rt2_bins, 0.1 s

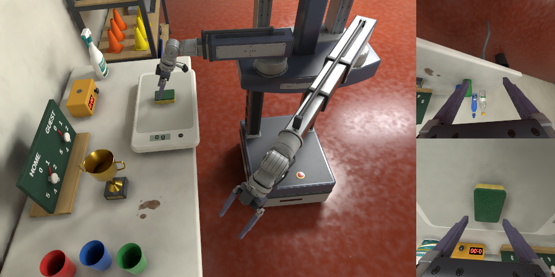R 16 -676 112, 0 -40 -91, 100 -1 0, 80. L 707 -419 154, 38 -55 -74, 82 57 0, 80. Camera 1046 -461 1017, -62 -1 -78, 7 100 -6

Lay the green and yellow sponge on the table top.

0 129 128 123 128 128 128 0 128 128 123 128 128 128 0
